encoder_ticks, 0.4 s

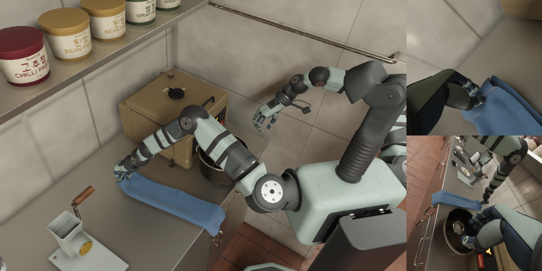R joints 111 18 91 96 50 -30 -93, 414 90 274, -2 10 -100, -17 98 10, 28, tips 13 19 105, 17 60 105, 3 59 106, -10 60 102. L joints 119 31 -38 85 -10 5 21, 443 626 49, 0 -1 -100, -56 -83 1, 2, tips 12 -28 105, 18 -43 106, 3 -42 106, -11 -38 103. Torso joints 773. Camera -389 519 1086, 69 -17 -71, -19 -98 5
3306,2257,3084,3135,2612,1704,994,28,13,19,105,17,60,105,3,59,106,-10,60,102,3399,2399,1614,3012,1938,2105,2288,2,12,-28,105,18,-43,106,3,-42,106,-11,-38,103,773

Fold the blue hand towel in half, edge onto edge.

3306,2257,3084,3135,2612,1704,993,28,13,18,104,18,60,105,3,60,105,-10,60,102,3481,2366,1572,3069,1923,2050,2270,0,14,-49,97,16,-32,101,4,-34,102,-11,-39,102,773
